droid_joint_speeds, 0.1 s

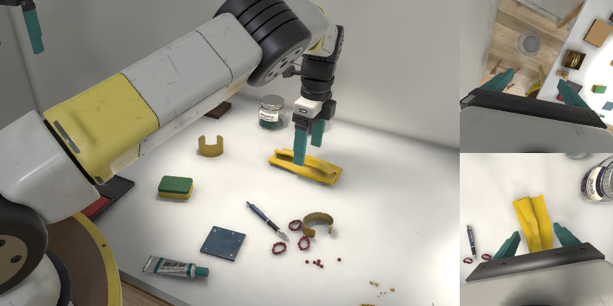R joints 23 67 27 55 -38 66 -79, 755 -291 808, -3 0 -100, 100 -9 -3, 84. L joints 13 19 -8 101 -7 57 -8, 540 350 1023, 0 0 -100, 17 -99 0, 110. Camera -65 -533 1402, 71 39 -58, 48 -88 0

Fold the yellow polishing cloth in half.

[0.00, -0.04, -0.03, 0.05, 0.04, -0.01, 0.17, 0.24, 0.00, 0.00, 0.00, 0.00, 0.00, 0.00, 0.00, 0.00]
